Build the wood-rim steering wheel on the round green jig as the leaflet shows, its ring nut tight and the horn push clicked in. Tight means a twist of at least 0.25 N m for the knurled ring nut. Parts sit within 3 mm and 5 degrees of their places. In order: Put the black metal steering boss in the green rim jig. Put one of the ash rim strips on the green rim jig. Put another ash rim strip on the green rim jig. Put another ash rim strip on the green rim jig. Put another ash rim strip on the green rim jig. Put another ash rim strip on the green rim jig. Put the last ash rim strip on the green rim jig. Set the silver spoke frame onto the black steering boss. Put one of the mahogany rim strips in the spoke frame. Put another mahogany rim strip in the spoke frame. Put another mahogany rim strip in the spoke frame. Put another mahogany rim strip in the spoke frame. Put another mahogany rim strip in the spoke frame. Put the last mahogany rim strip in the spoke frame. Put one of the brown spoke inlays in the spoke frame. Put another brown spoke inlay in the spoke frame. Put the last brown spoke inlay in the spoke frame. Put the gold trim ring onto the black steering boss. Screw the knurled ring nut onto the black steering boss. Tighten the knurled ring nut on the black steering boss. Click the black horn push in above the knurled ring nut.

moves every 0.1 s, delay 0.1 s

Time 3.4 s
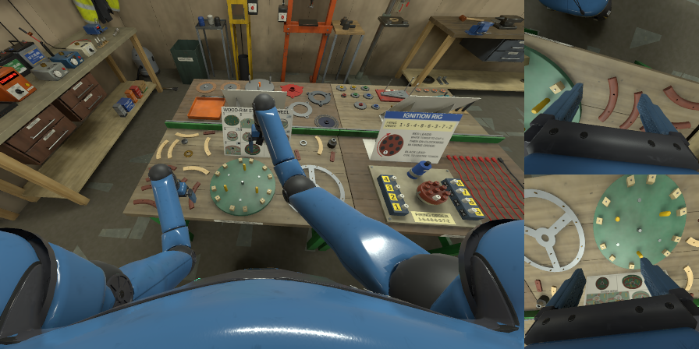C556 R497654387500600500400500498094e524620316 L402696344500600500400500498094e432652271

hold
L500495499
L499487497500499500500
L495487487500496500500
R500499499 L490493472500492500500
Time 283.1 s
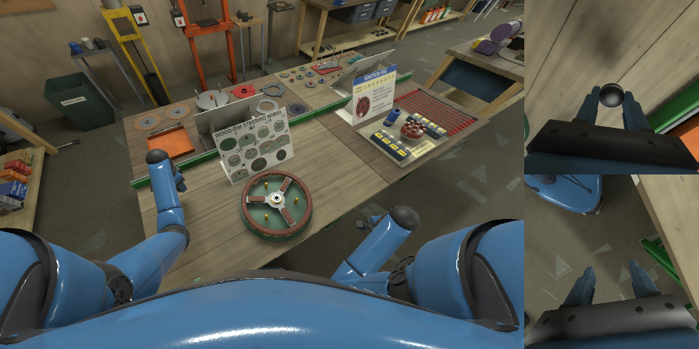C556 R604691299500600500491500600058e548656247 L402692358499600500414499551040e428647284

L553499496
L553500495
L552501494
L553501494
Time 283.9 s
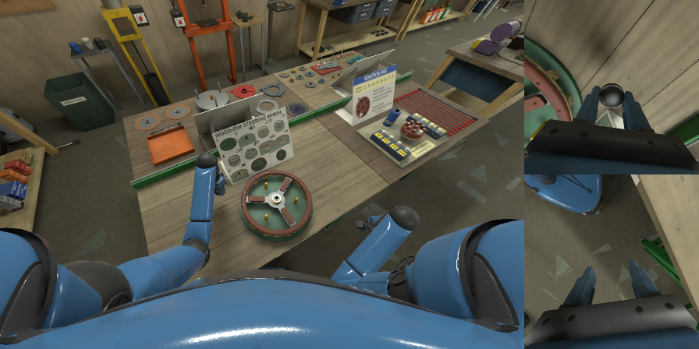C556 R604691299500600500491500600058e548656247 L453692353499600500414499551040e444651276

L554499498
L553500497
L551501496
L551501495
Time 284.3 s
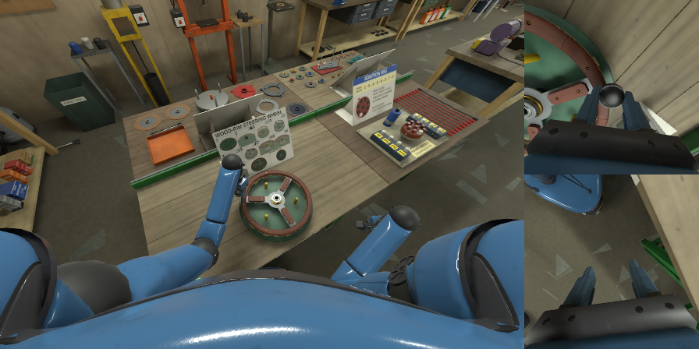C556 R604691299500600500491500600058e548656247 L476692352499600500414499551040e451650277

L552500494
L554501495
L554501496
L550500496
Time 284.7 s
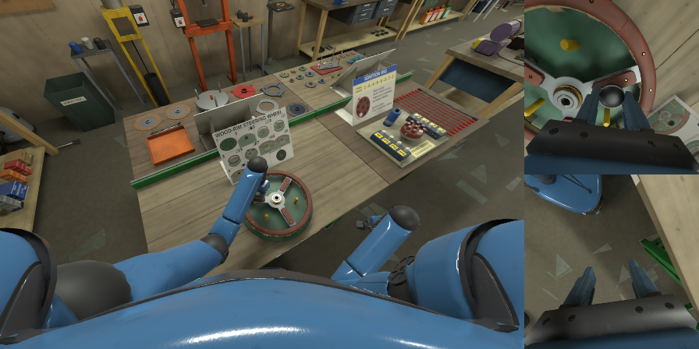C556 R604691299500600500491500600058e548656247 L500693349499600500414499551040e460647280

L544499496
L534499496
L524500498
L512500499
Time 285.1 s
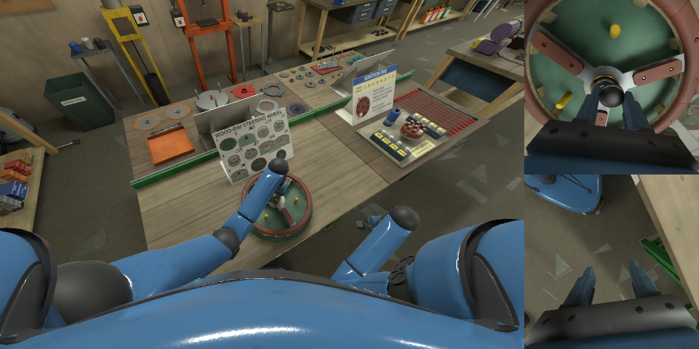C556 R604691299500600500491500600058e548656247 L514693348500600500414500551040e467644283

hold
hold
hold
hold
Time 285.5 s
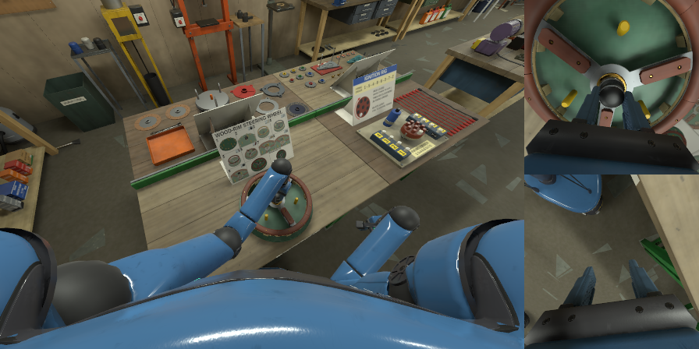C556 R604691299500600500491500600058e548656247 L514693348500600500414500551040e468644283

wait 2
L501500500
L500502500
L500504500
L500505499
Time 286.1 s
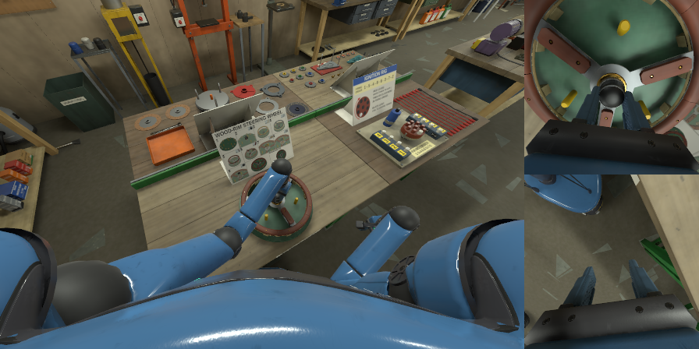C556 R604691299500600500491500600058e548656247 L514694348500600500414500551040e468644283

L501506499
L501506499
L501504499
L501504499
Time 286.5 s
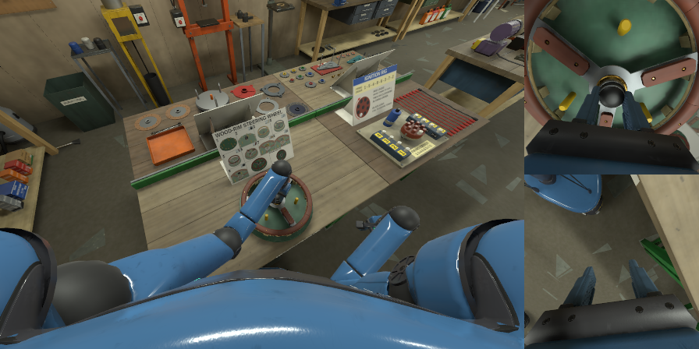C556 R604691299500600500491500600058e548656247 L514696348500600500414500551040e468644283

L501503499
L501501499
L501498499
L501497499
R500499499
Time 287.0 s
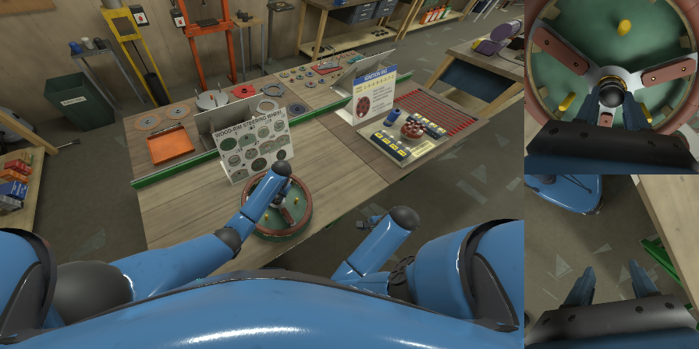C556 R604691299500600500491500600058e548656247 L514696348500600500414500551040e468644283

hold
hold
L501497499500500500518
hold
hold
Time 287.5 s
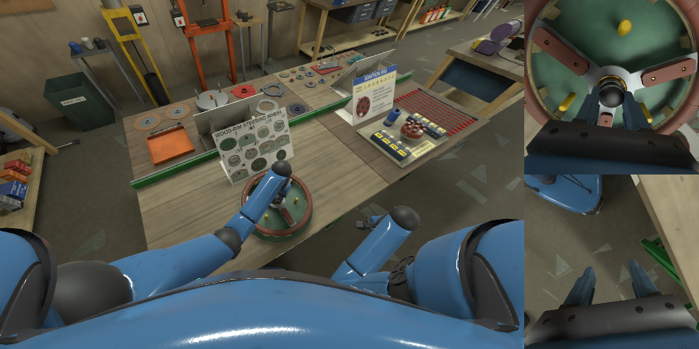C556 R604691299500600500491500600058e548656247 L514696348500600500414500551040e468644283

hold
hold
hold
L498500500
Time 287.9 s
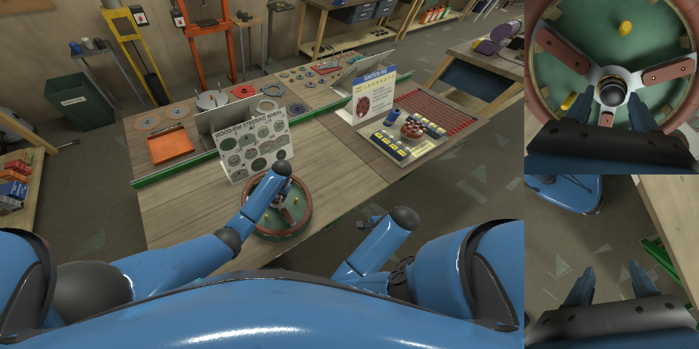C556 R604691299500600500491500600058e548656247 L514695348500600500414500551058e468644283

L493495499
L486490495
L473491489
L461496483
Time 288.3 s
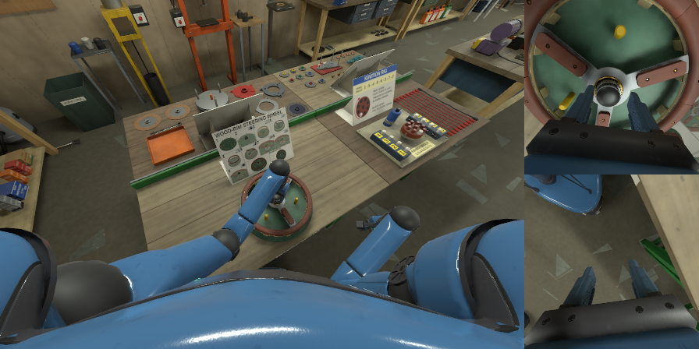C556 R604691299500600500491500600058e548656247 L507692345500600500414500551058e463647279

L454500480
L452501479
L450500478
L448498477
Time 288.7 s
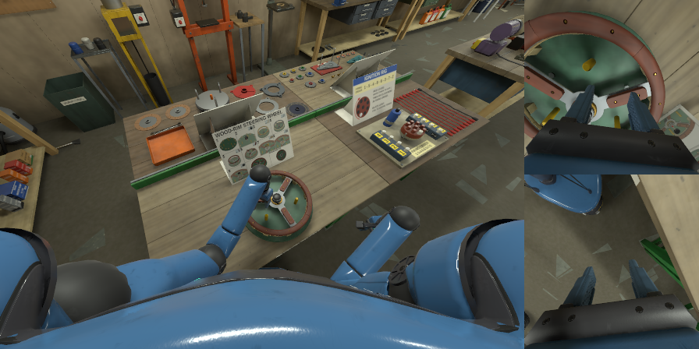C556 R604691299500600500491500600058e548656247 L489692337500600500414500551058e452653267

L448498478
L449500480
L450501480
L451501480
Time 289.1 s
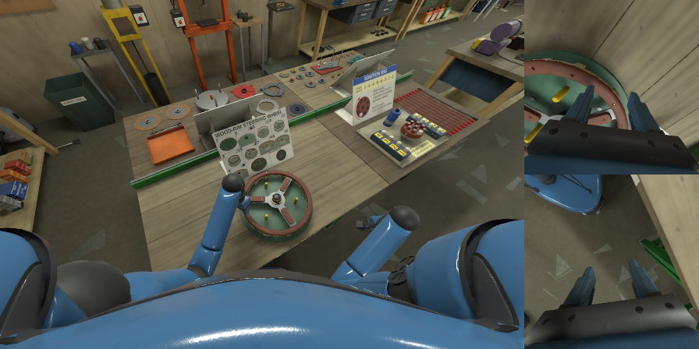C556 R604691299500600500491500600058e548656247 L463691327501600500414500551058e443656253

L454501481
L459501483
L468500487
L478500491
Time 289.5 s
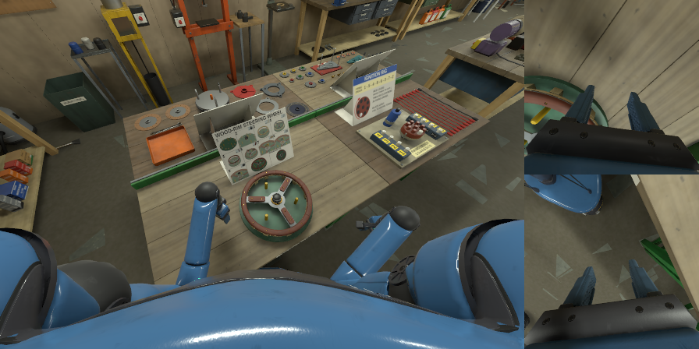C556 R604691299500600500491500600058e548656247 L447691320501600500414501551058e442656243

L488500495
hold
hold
hold
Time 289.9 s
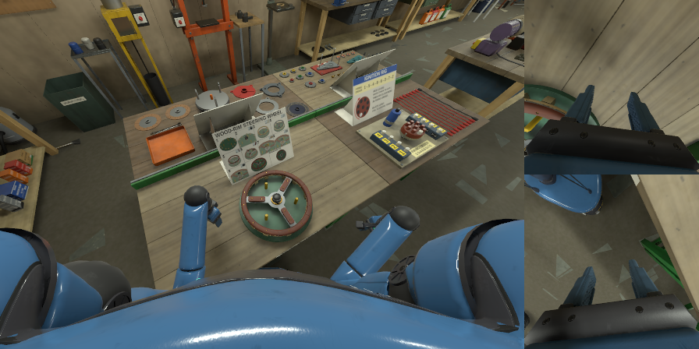C556 R604691299500600500491500600058e548656247 L443691318500600500414500551058e442656241

hold
hold
L500500500
hold
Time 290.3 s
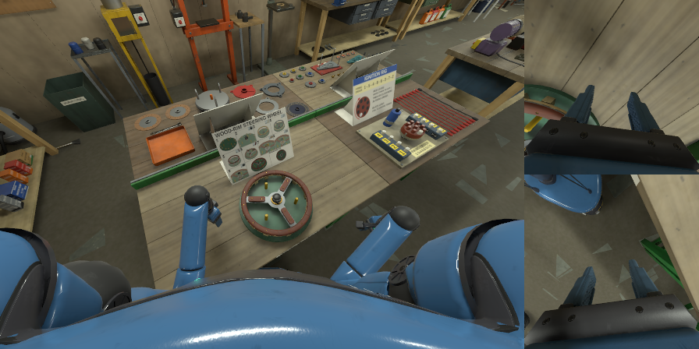C556 R604691299500600500491500600058e548656247 L443691318500600500414500551058e442656241

hold
hold
hold
hold
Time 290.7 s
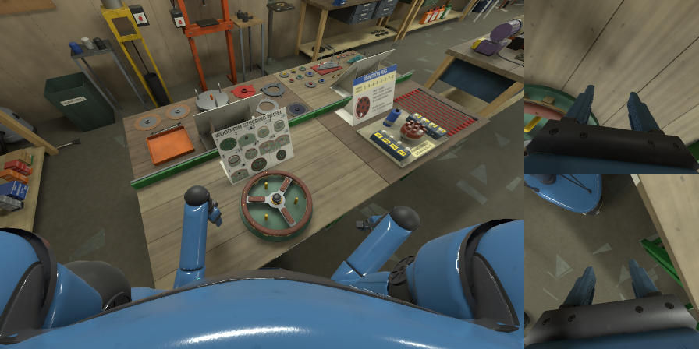C556 R604691299500600500491500600058e548656247 L443691318500600500414500551058e442656241

done
